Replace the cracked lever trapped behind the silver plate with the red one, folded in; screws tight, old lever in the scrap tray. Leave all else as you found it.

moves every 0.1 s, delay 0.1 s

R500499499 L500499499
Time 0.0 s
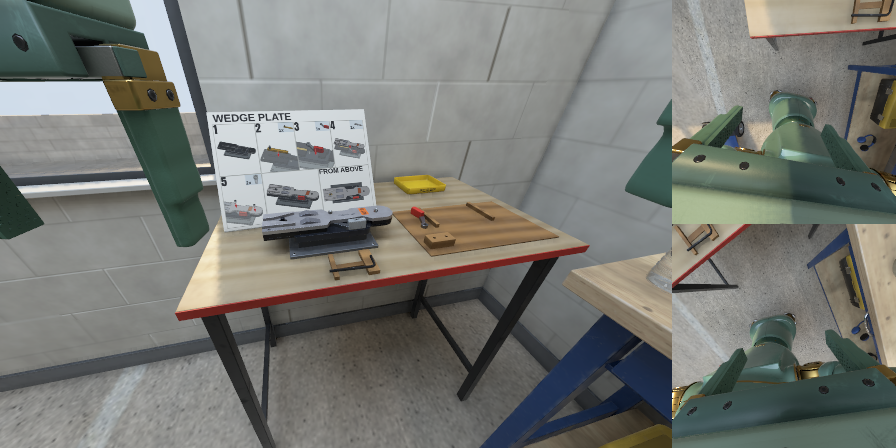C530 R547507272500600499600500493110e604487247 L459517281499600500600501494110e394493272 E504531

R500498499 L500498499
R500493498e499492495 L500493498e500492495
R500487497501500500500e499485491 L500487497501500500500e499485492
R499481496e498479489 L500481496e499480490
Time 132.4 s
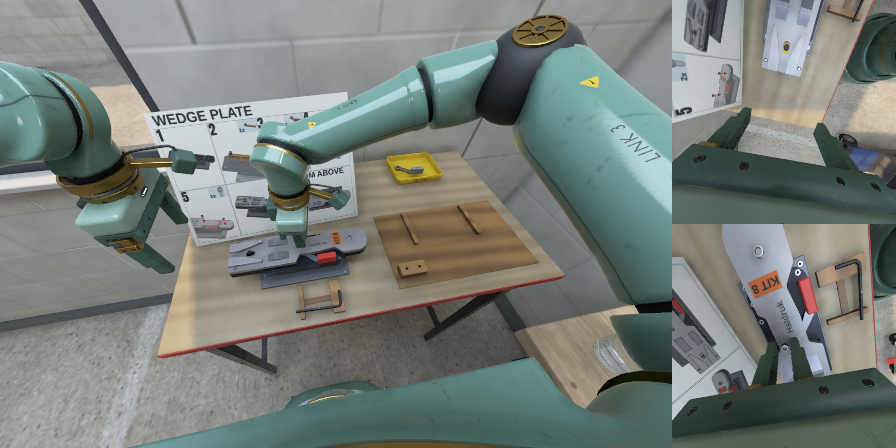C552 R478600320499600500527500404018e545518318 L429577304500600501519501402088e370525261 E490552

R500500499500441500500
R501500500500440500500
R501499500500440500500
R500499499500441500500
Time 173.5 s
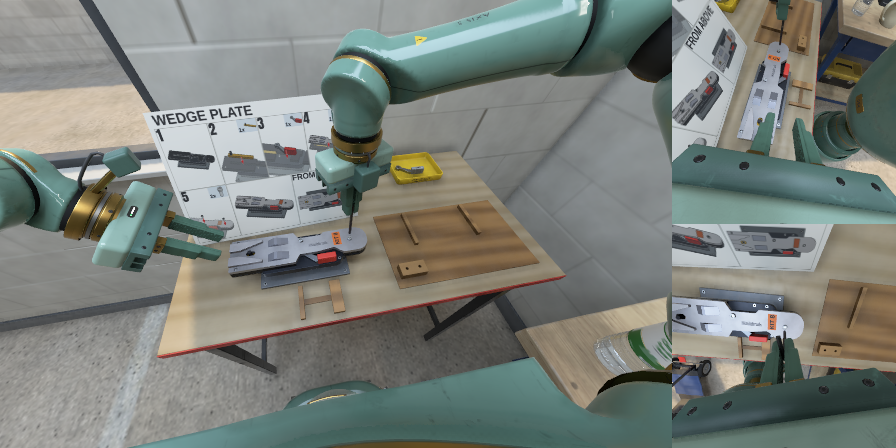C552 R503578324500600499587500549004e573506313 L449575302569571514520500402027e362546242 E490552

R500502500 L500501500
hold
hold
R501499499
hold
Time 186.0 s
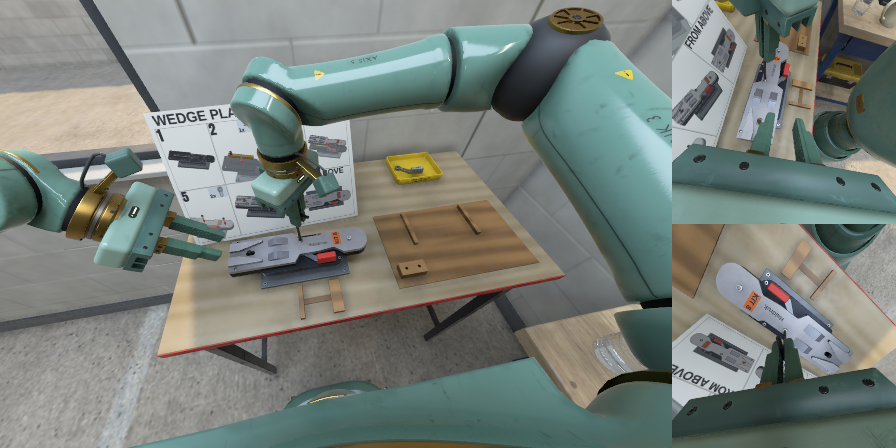C552 R478582319500600501439501421004e549518319 L449575302569571514520500402027e362546242 E490552

R498505499500542501500
R498505499500542500500
R498505499500542500500
R498505499500542500500
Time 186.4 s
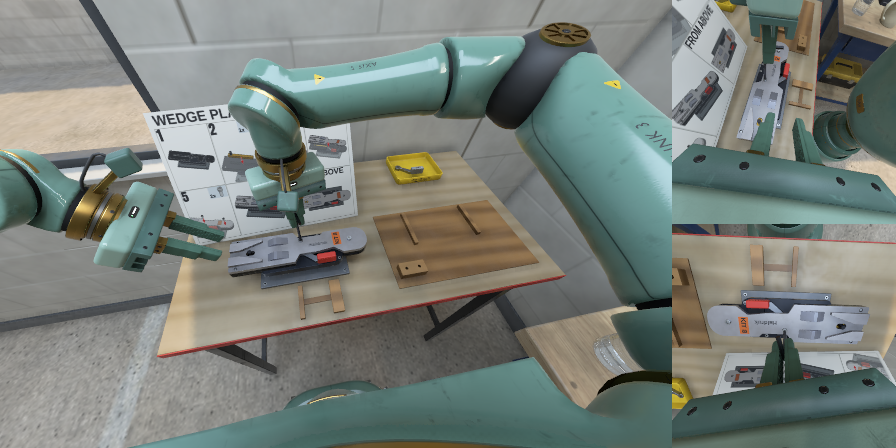C552 R477583319500600501404501471004e550521319 L449575302569571514520500402027e362546242 E490552

R498503500500542500500
R498503500500542501500
R498503500500542501500
R498503501500542500500
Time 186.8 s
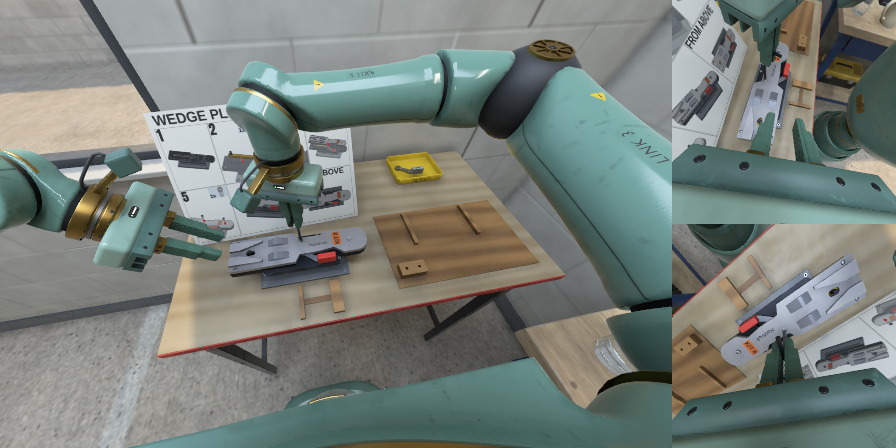C552 R476583319500600501405500532004e549524319 L449575302569571514520500402027e362546242 E490552

R498503501499543500500e498513501
R499503501500541500500
R499503501500532500500
R500500500500488500500
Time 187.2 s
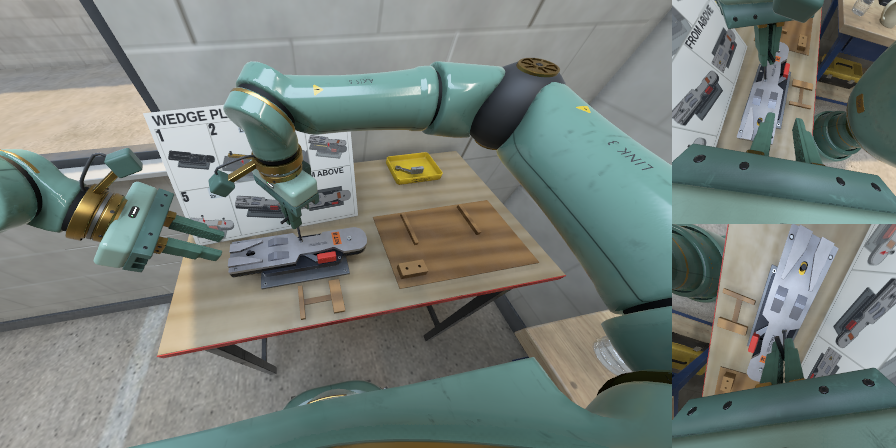C552 R475583320501600501435500576005e548528320 L449575302569571514520500402027e362546242 E490552

hold
R500500500500491500500
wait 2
R501499500
R501498500
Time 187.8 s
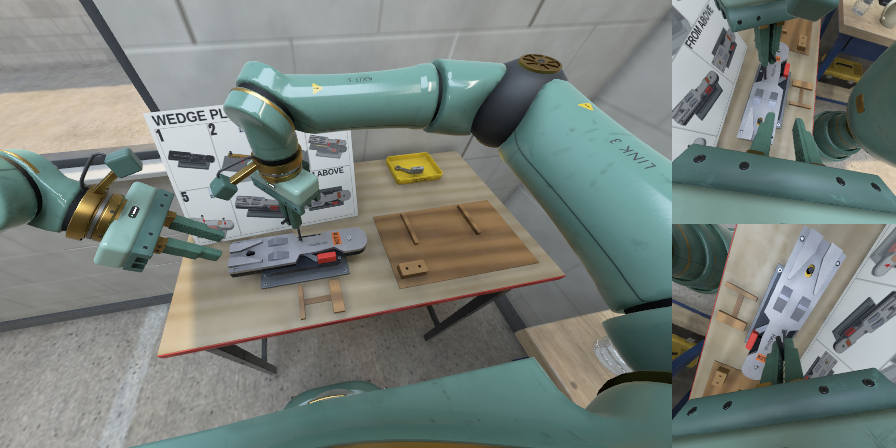C552 R475583319501600501421500562004e549527319 L449575302569571514520500402027e362546242 E490552

R501494500
R501491500500499500500
R501490499500492501500
R502490499501483503500
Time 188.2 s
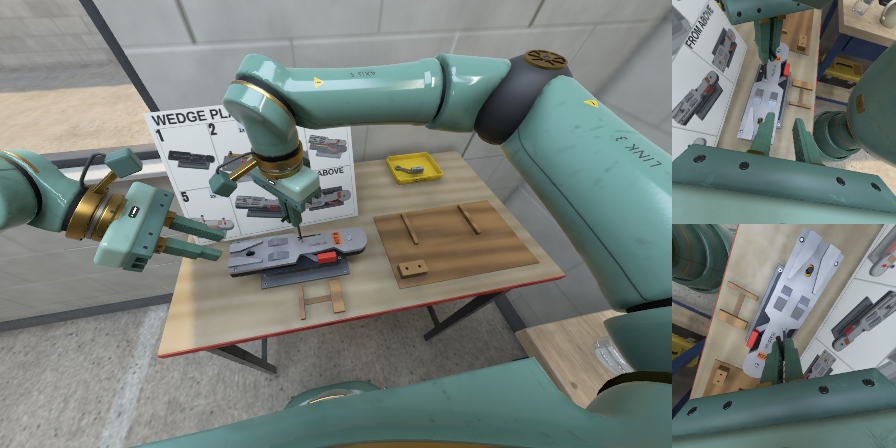C552 R476581319500600501420500560004e549525319 L449575302569571514520500402027e362546242 E490552

R504493498501469506500
R505496496501457509500
R506497496503451510500
R507497496505449510500
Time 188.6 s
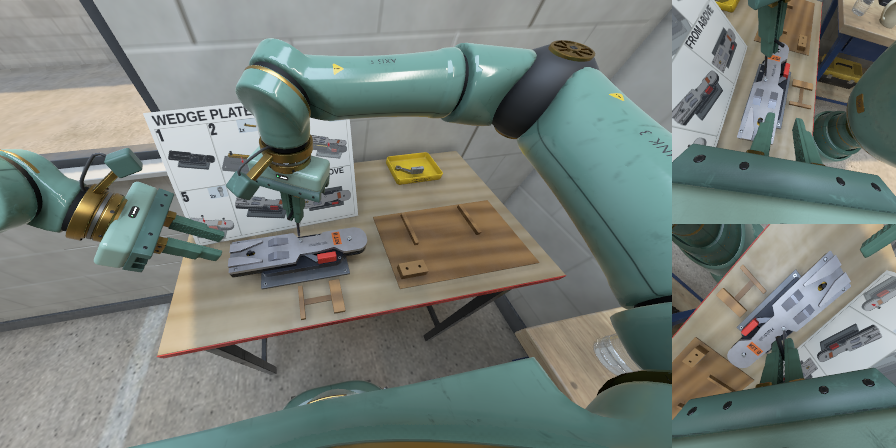C552 R477578318490599500401490512004e558524319 L449575302569571514520500402027e362546242 E490552

R507497495506449510500
R506497495508450511500
R506497496510450512500
R507497497512451512500
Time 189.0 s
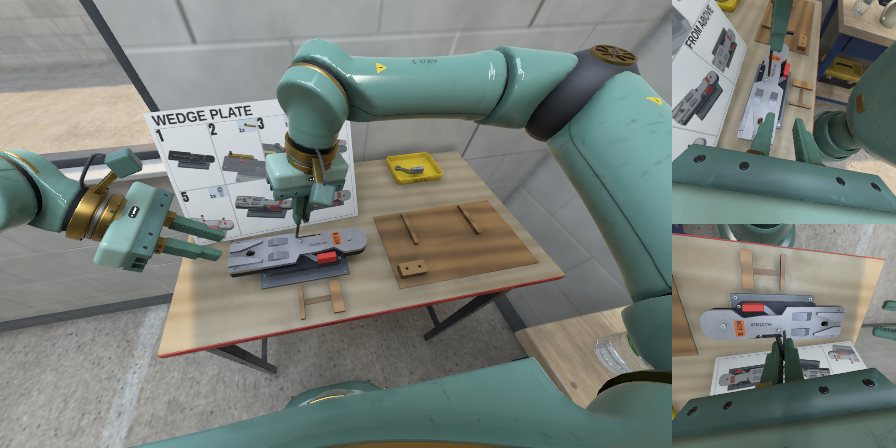C552 R481577316474597498423478440004e568525319 L449575302569571514520500402027e362546241 E490552

R507497497514451512500
R507497496516452512500
R507497496518453513500
R508497496519453513500
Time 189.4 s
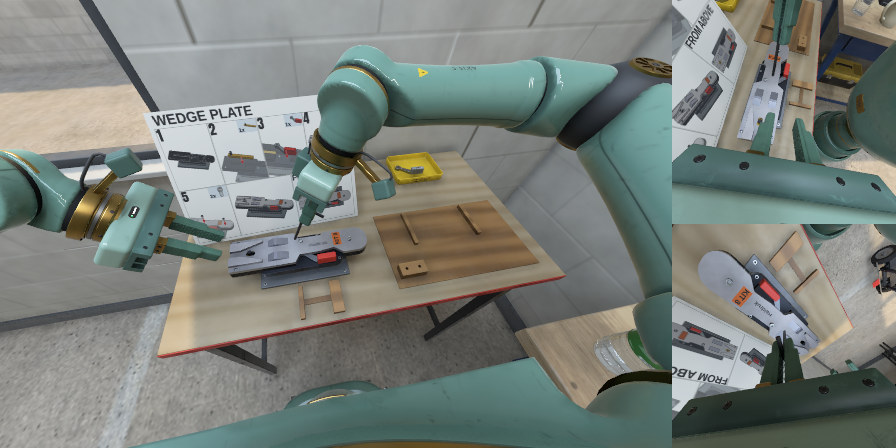C552 R484576315460591495488489401004e579528316 L449576302569571514520500402027e362546241 E490552

R508497496521454513500
R507497496523455514500 L502499500
R507496496524456514500 L509498501
R507496496526457514500 L519497503
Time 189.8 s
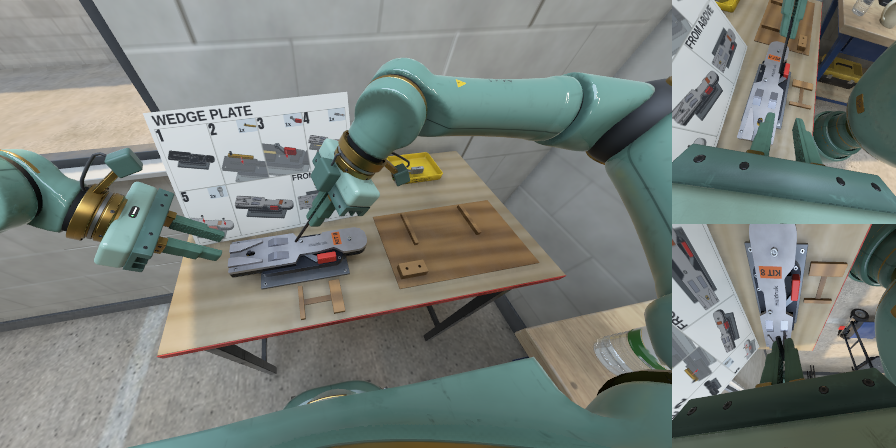C552 R487575314447584492552525418004e589531313 L450575302569571514520500402027e363546243 E490552

R507496496528458515500 L532495506
R507496496529460515500 L543493507
R507496496528463514500 L549492508
R506497496526468513500 L549493509
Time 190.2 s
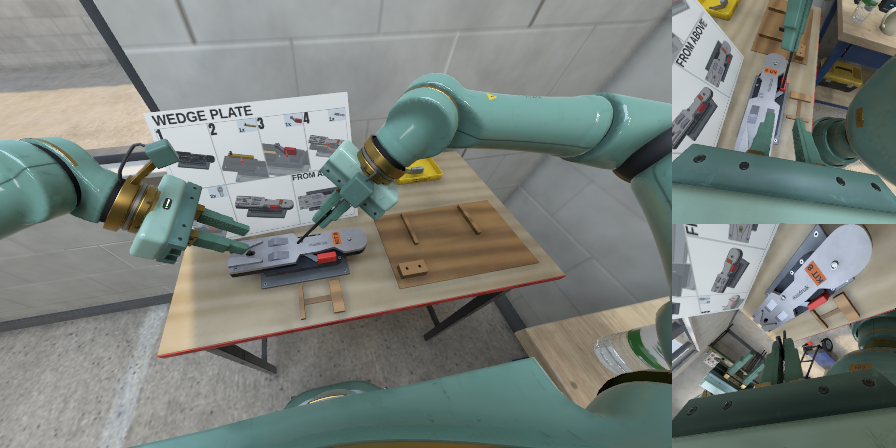C552 R490573313435575489575562479004e598535308 L465573305569571514520500402027e370549259 E490552

R504498497517479509500 L545498509
R502499498508490504500 L539504508
R501499500503496501500 L530510506
L522513504
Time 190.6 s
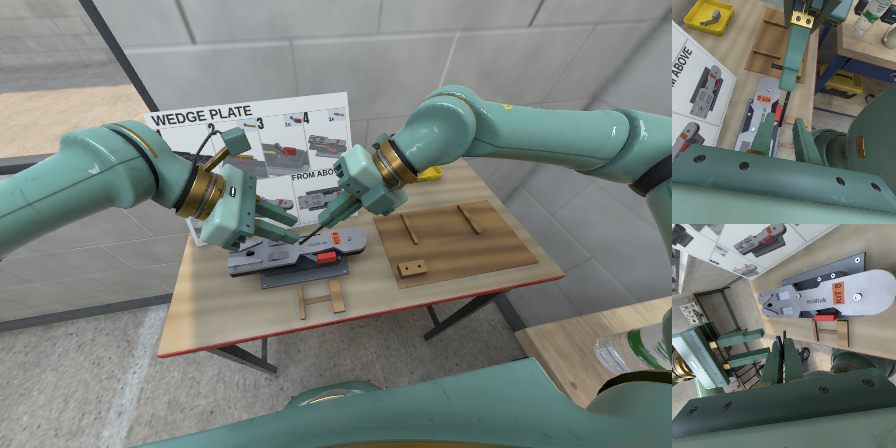C552 R491572312430570487569571513004e601537306 L483574308569571514520500402027e381551274 E490552

L513510501
L506505501500500500474
hold
R500500499
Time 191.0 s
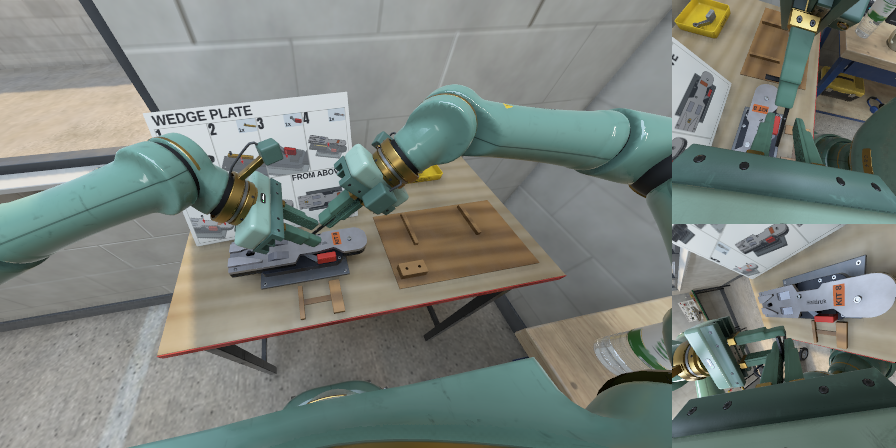C552 R491572312430571486569571514004e601537306 L488577309569571514520500402027e384553276 E490552

L500500499
hold
hold
hold
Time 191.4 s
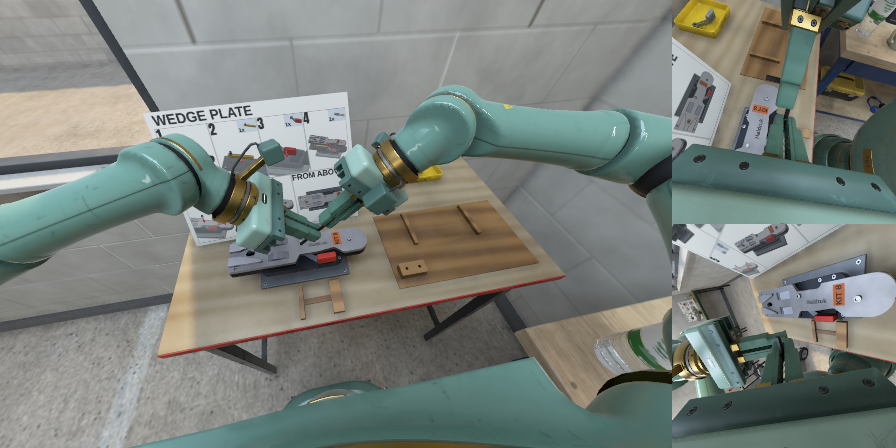C552 R491572312430571486569571513004e601537306 L488577309569571514519500402005e384554276 E490552

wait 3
R500499499500500500526
hold
hold
R500500500
R504496501
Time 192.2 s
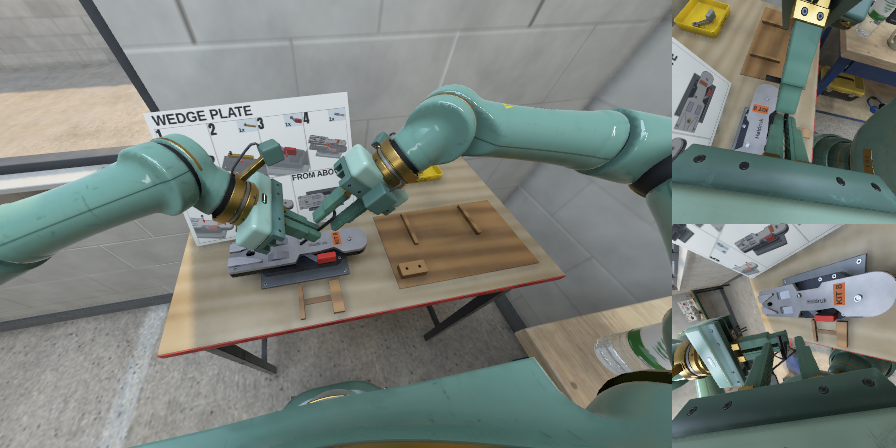C552 R491572312430571486569571514030e601537306 L488577309569571514520500402005e384554276 E490552

R510490501
R520483502 L500502498500500502500
R532477502 L500506495500500505500
R543478500 L500514488499501511500
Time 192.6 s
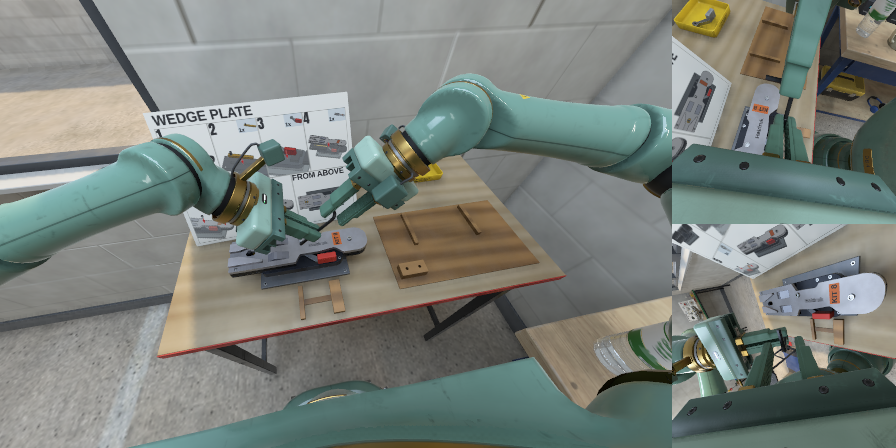C552 R498567313430571486569571513030e608535301 L488578309568572514520500402005e385553277 E490552

R553486498500500500500 L499525479497501520500
R553492496 L499532473495501527500
R545495496 L498533471495502530500
R530496497 L496533472495502530500
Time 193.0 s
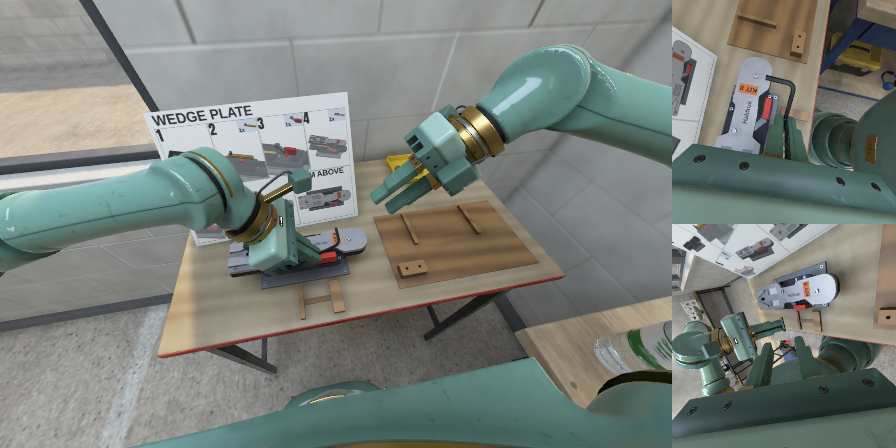C552 R519561312430570487569571513030e622533284 L488590300542590509518501402005e395545287 E490552

R513498499 L496533473495502529500
L497532478496502525500
L498532485497501517500
L499529492498500509500
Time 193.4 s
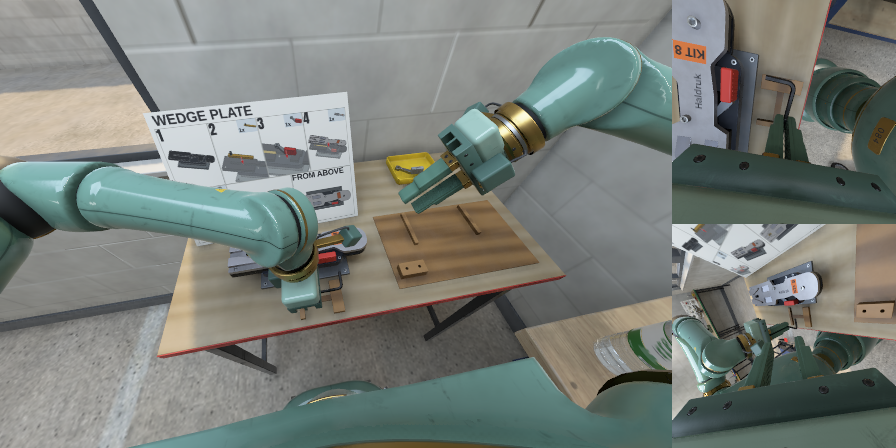C552 R524561311430570486569571513030e623533281 L486604289505600502515501401005e413539296 E490552

R499499499 L500525496
L501518498
L501511499
L500505499500501500520
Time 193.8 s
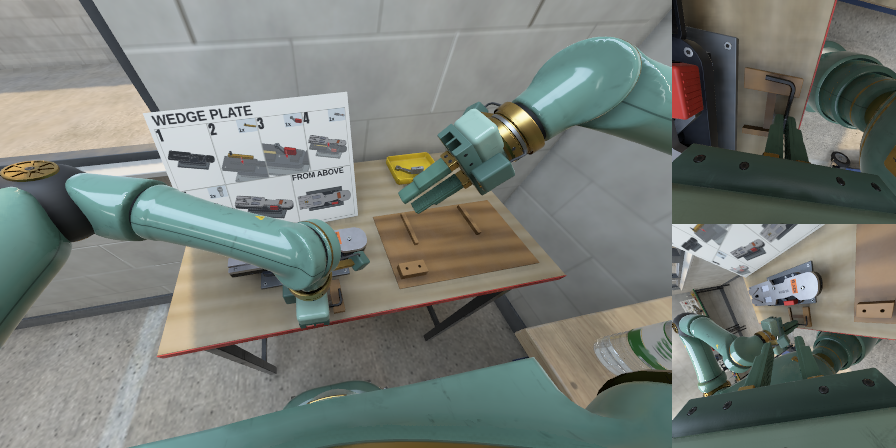C552 R524560311430571486569571513030e624533281 L486614288499600501515501401005e416545296 E490552

L500501500
hold
hold
hold
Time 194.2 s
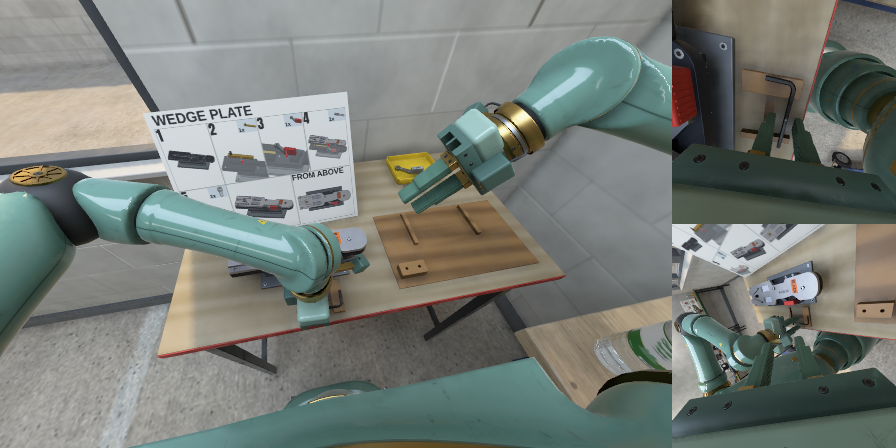C552 R524560311430571486569571513030e624533281 L486615288499600501514501401025e416545296 E490552

hold
L499490500
L497479500501500500536
L489469503
L479463506500500500500e476474494
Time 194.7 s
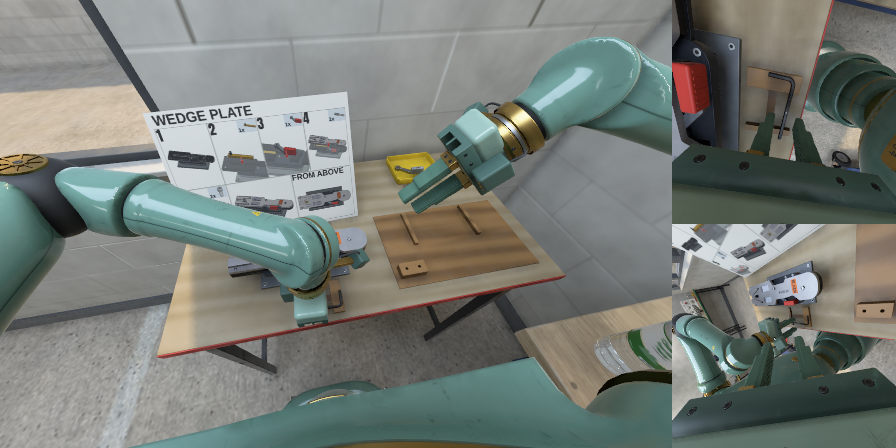C552 R524560311430570486569571513030e623533281 L484607288500600502514502401058e413538296 E490552

Re500497499 L467460509e464473487
L457459510e455471479
L454459510e453471473
L456462509e458477471
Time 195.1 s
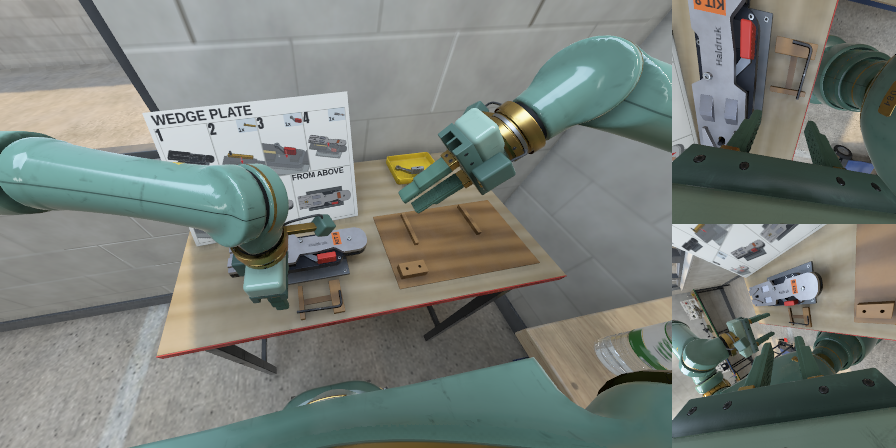C552 R524560311430570486569571513030e624532281 L468590293500600502514501401061e396526288 E490552

L464469509
L473477507
L485487504
L494496501
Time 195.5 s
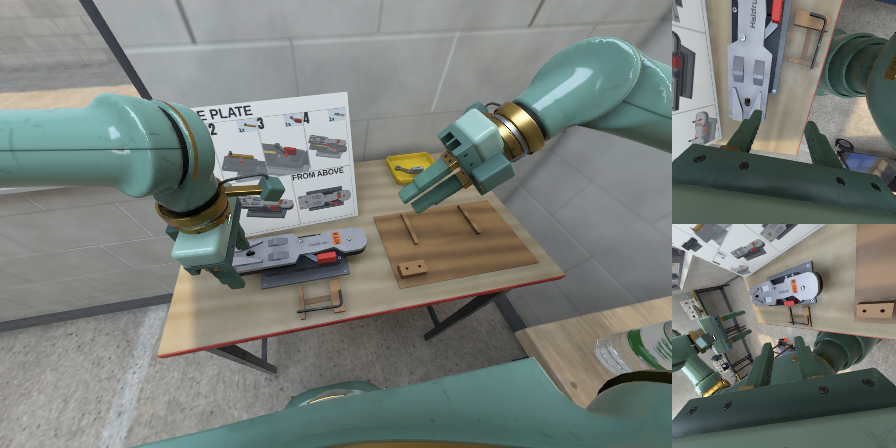C552 R524560311430570486569571513030e624532281 L456580296500600501514501401061e385521279 E490552

hold
hold
hold
hold
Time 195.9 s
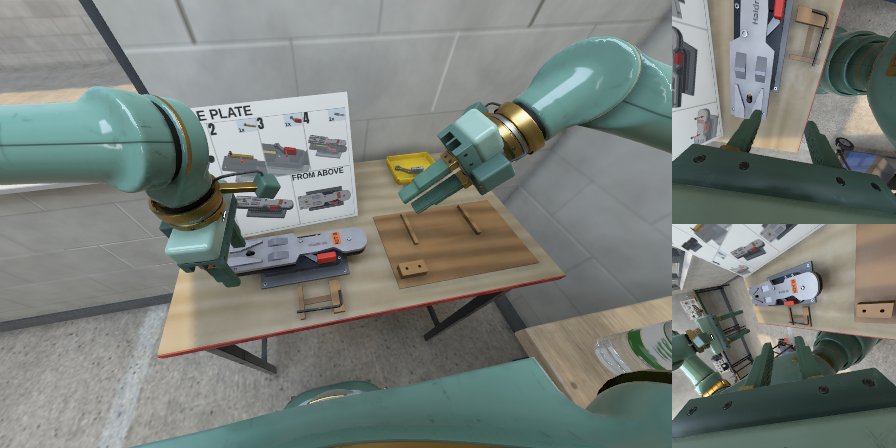C552 R524560311430571486569571513030e624532281 L456579296500600501514501401061e385521279 E490552

hold
hold
hold
hold
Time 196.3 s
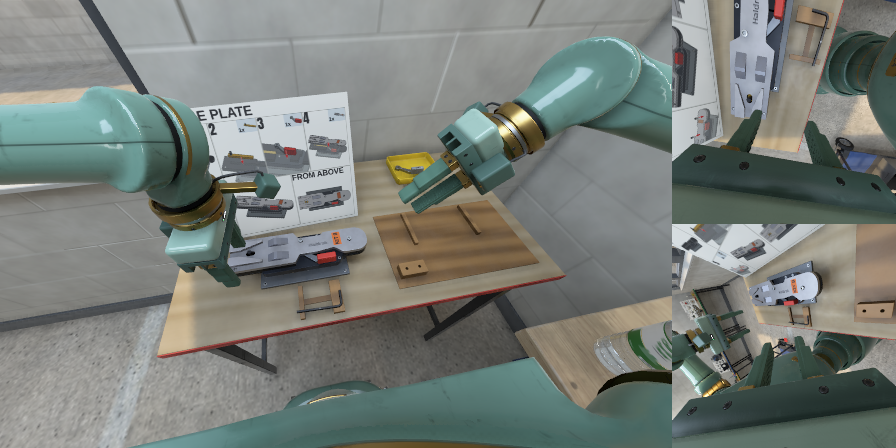C552 R524560311430571486569571513030e624532281 L456579296499600501514501401061e385521279 E490552

done
